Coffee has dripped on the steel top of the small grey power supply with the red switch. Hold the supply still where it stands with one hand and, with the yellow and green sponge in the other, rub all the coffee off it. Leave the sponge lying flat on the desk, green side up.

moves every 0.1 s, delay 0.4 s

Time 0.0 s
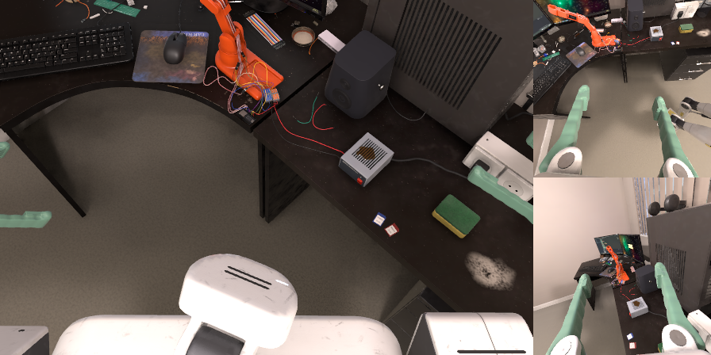C562 R600667351446507584584506554124e639712231 L406672337545573551558520421124e346597226

hold
Le495506501
Le489515502
Le485521503
Le484523504
Le484523506
Le485523507
Le486523508
Le487523509
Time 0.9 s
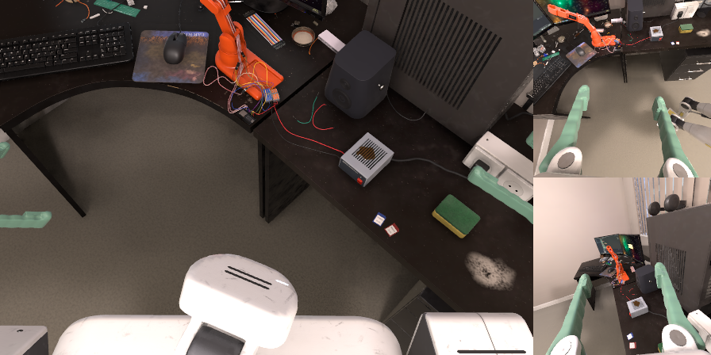C562 R600668351446507584584506554124e639712231 L406672337545573551558519421124e342602226

Le487523510
Le488523511
Le489522512
Le490522512
Le491521513
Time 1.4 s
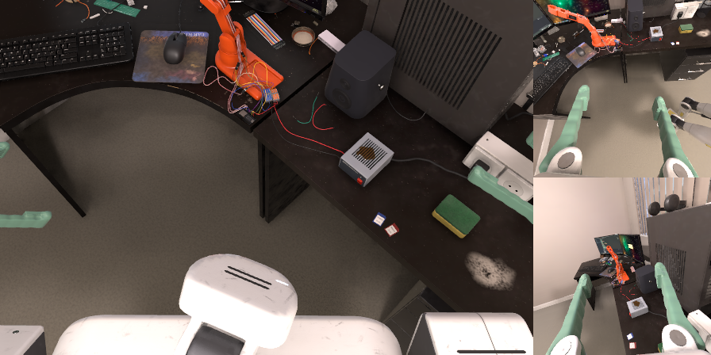C562 R600668351446507584584506554124e639712231 L406672337545573551558519421124e334615230

Le491522514
Le492522515
Le493521515
Le494520516
Le495518515
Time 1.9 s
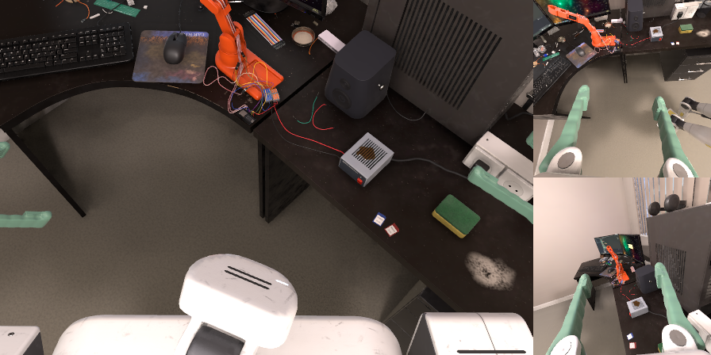C562 R600667351446507584584506554124e639712231 L406672337545573551558520421124e328627235

Le496516514
Le497514513
Le498512512
Le497512510
Le498510509
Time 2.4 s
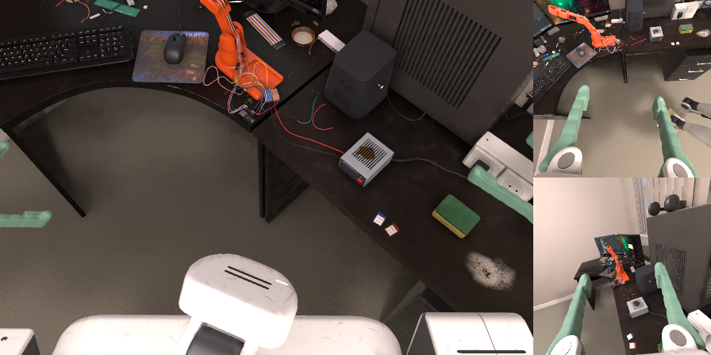C562 R600667351446507584584506554124e639712231 L406672337545573551558520421124e325638243

Le499507508
Le499506507
hold
Le499504504
hold
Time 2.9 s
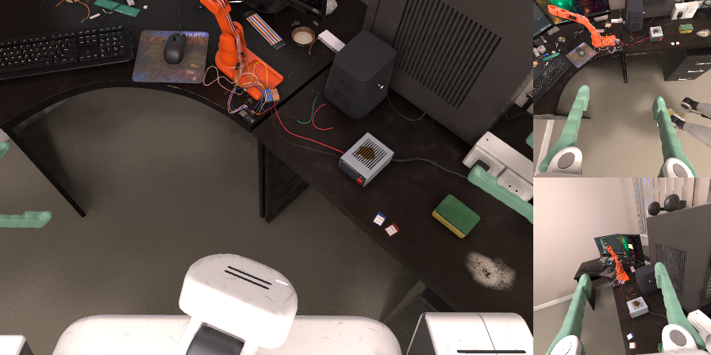C562 R600668351446507584584506554124e639712231 L406672337545573551558520421124e324644248

Le499504504
hold
Le499503504
hold
hold
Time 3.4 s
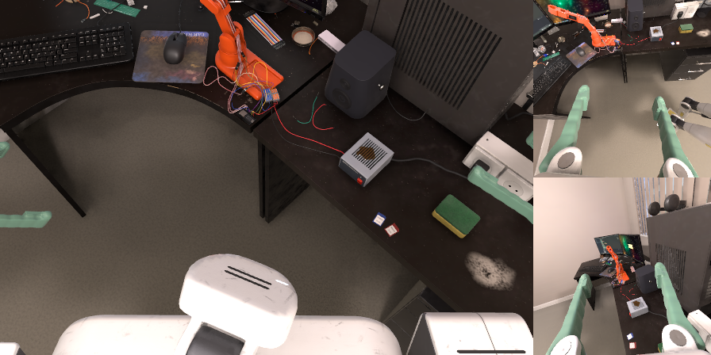C562 R600668351446507584584506554124e639712231 L406672337545573551558520421124e324646250

Le499502502
hold
hold
R500500500500500500476 L500500501e499501503
R501504500499500499500 L503502504e499501508
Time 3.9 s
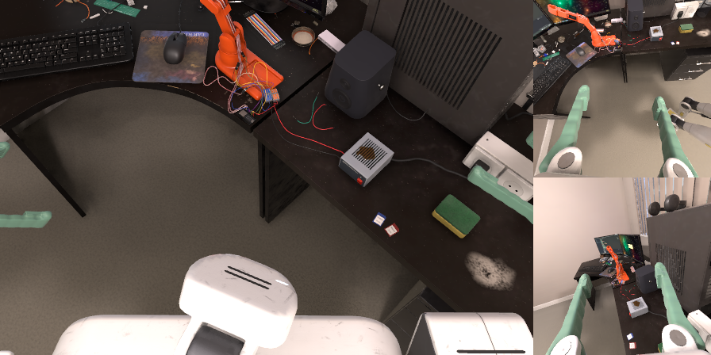C562 R600668351446507584584506554124e639712231 L406672337545573551558520421124e324647252

R503510501498499499500 L509505510e500500515
R506519502497499497500 L518510519500499499500e503499528
R509528503496498496500e500498496 L525514527e504497540
R511537504494498495500e503495495 L531517533499499499500
R512542504493497494500 L536518539500499499500
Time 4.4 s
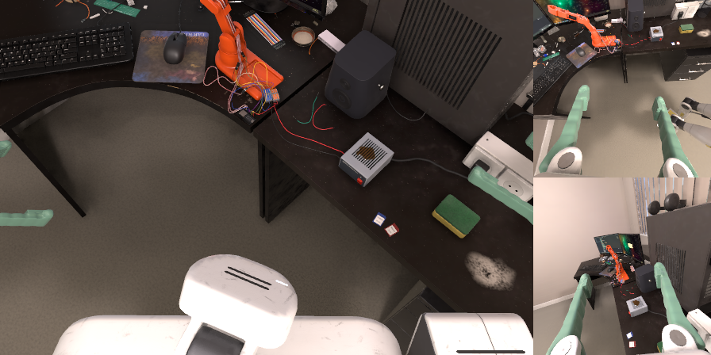C562 R600669351446508584584505554118e640712231 L407672338545573551558520421124e324648254

R514545505493497493500 L538520540500499499500
R514545505493497493500 L536520538500499498500
R513545503492497493500 L536519536500499498500
R513544503492497493500 L536519535500498498500e524506548
R514545504492498493500 L539521533e525508545
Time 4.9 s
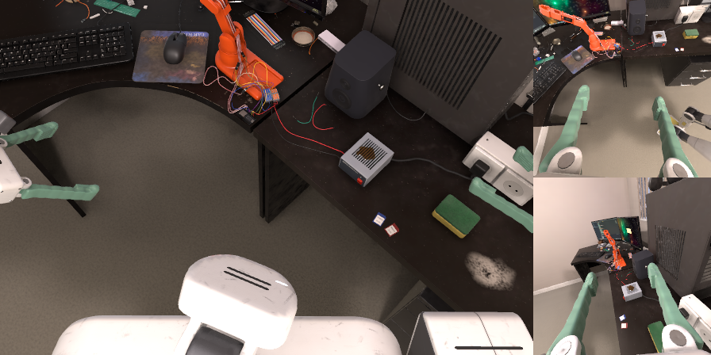C562 R605684352444519581582504557100e640710228 L420679352546573551559518421124e327647276

R515545504492498493500 L541522531501499498500e529511543
R514545504493497493500 L542523528e530512540
R514545504493497493500 L542523525500499498500e533514538
R514545504492498492500 L544524521500498498500e534517536
R514544504492498492500 L546525519500498498500
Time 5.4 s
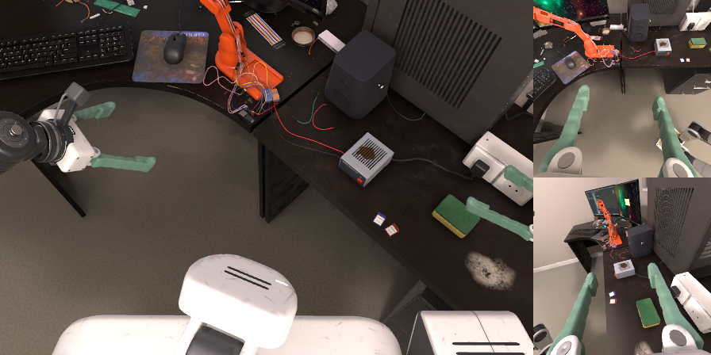C562 R613710355443538573579502561100e645703229 L442691373547572551561515422124e339650304

R514544503492497493500 L547526515500498497500
R514544503493497493500 L547526512500498497500
R514544504493498493500 L548526509500498497500
R514543503493498493500e507490521 L549526506499499497500
R513538503493498493500e505493521 L549527504499499497500
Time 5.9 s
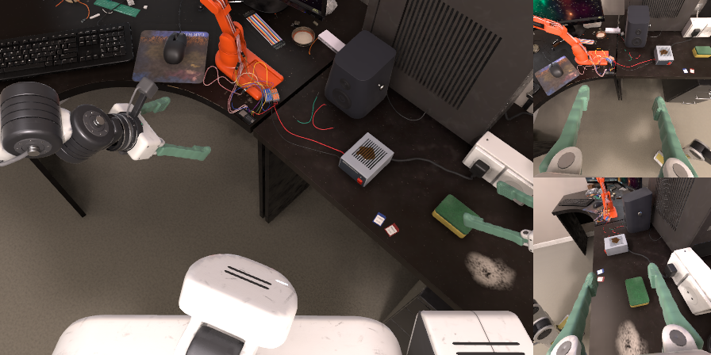C562 R620734357445554563575500566100e650696234 L465704385548571551563513423124e357657324

R511532503494498494500 L548526503
R508522502496499496500 L548527502500498498500
R505513500498500498500 L548526502500498497500
R502506500 L549527502500499497500
R500502500500500499500 L549526502500499497500
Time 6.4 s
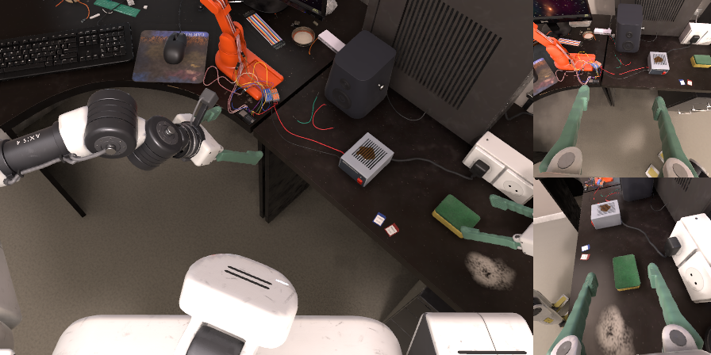C562 R627756359449568553572500570100e654690245 L490718389549570551565509425124e377668337

L548526503500498497500
L548527502499498497500
L548527502
L549527503500499497500
L549527503500498497500
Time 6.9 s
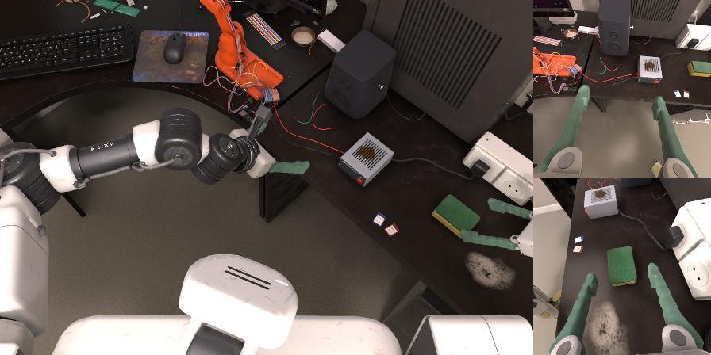C562 R629762359450571550571500570100e655689249 L516732391550569552567506426124e399679342

L547526502499498497500
L544524502
L539522502500499498500
L529516501500499498500
L518510501
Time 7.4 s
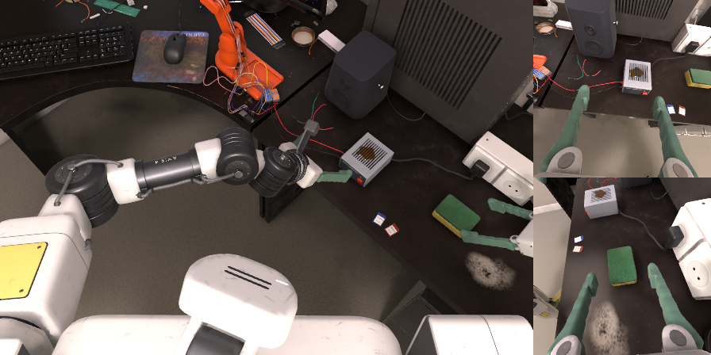C562 R629762359450571551571500570100e655689249 L542747392551568552569503428124e423688341

L508504501
L502501500500500499500
L500500500
hold
R500501501 L500501500
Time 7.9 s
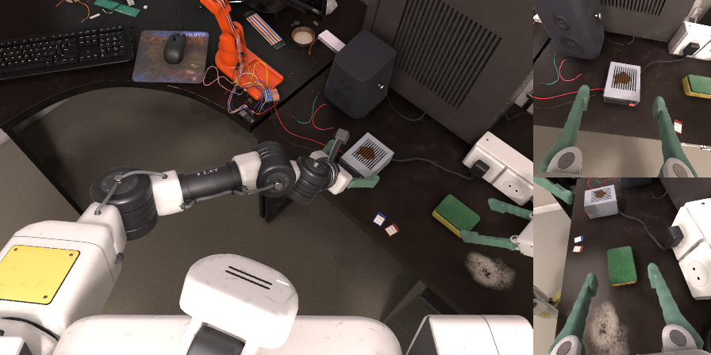C562 R629762359450571551571500570100e655689249 L557755393552567552570501429124e441692337

R497504503 L501505502
R493507507 L503511503
R489513511500499500500 L505518505
R486517514 L507524506
R487518513 L507523506
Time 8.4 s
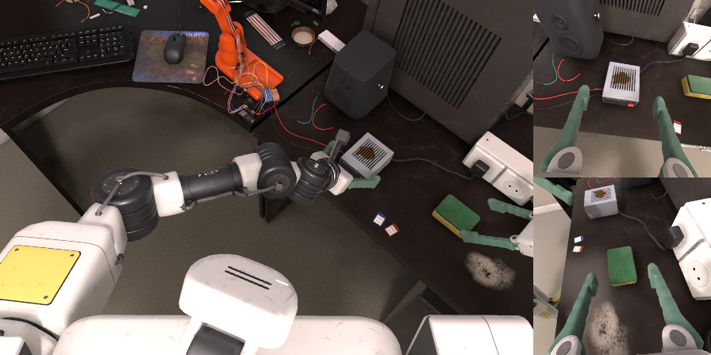C562 R629762360450571551571500570100e655689249 L557756393553567552570500429124e441692337

R489515511 L506518506
R491511509 L505514505
R493509506 L504511503
R496505503 L502506502
R499501501500500500500
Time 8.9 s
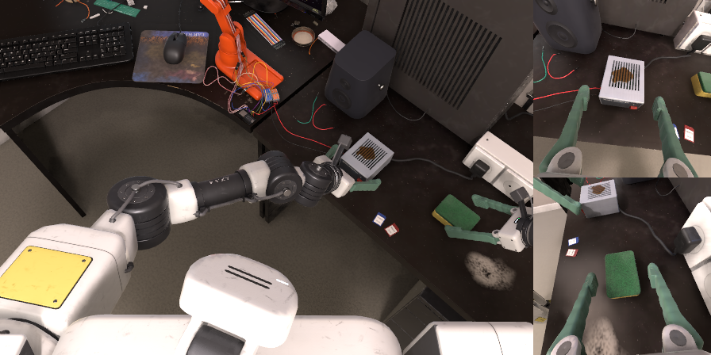C562 R623769365450570550570500571100e653695255 L560765396553567552570500429124e447695334

hold
R500500500500500500460 L500500500500500500460
R500500500500500500460 L500500500
R500500500500500500460
R500500500
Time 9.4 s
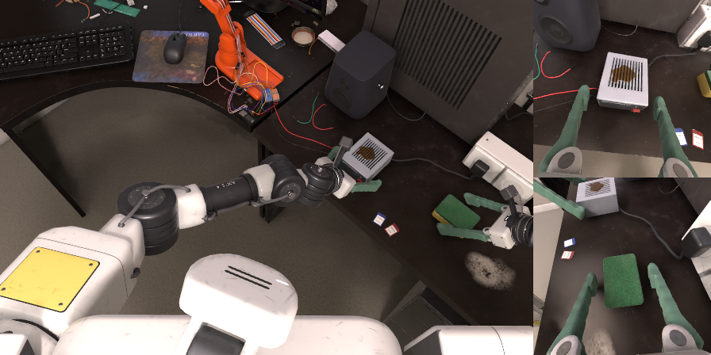C562 R620772368450571550570500571100e651698258 L562770398553567552570500429124e451696332

R500500500500500500460
R500500500500500500468
hold
hold
L500500500500500500490
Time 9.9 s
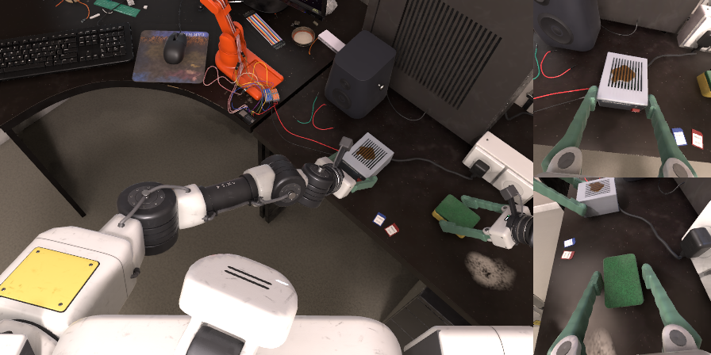C562 R620772368450571550570500571071e651698258 L562770398553567552570500429092e451696332

hold
hold
hold
hold
hold
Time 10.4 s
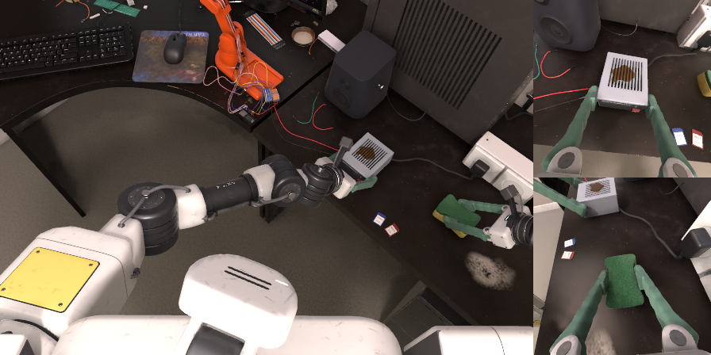C562 R620772368450570550570500571048e651698258 L562770398553567552570500429091e451696332

R499494501
R496487503
R490475508
R482468514
R471471522e496504518
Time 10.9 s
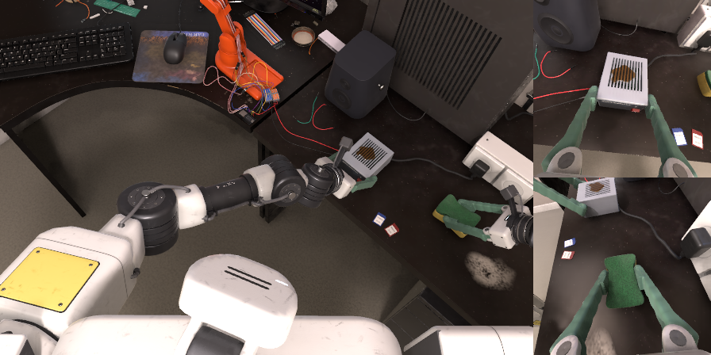C562 R620772368450571550570500571047e651698258 L562770398553567552570500429091e451696332

R462479528e489514527
R457484532
R456486533 L500500500
R455489533
R455493533500501500500
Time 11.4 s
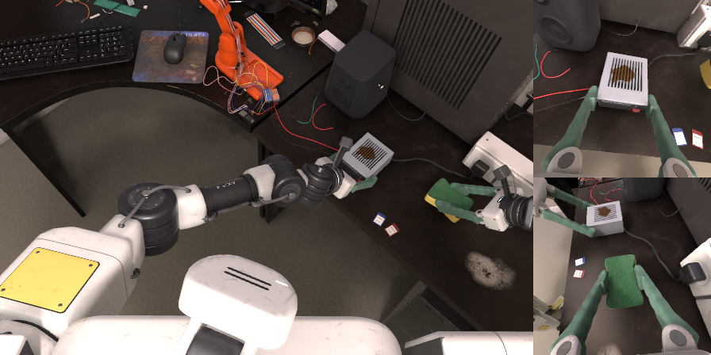C562 R612760373450571550571500571047e651696262 L562770398553567552570500429091e451696332

R455498534
R456502533
R459505530
R463506527e472512530
R473504520500500500500e478509522
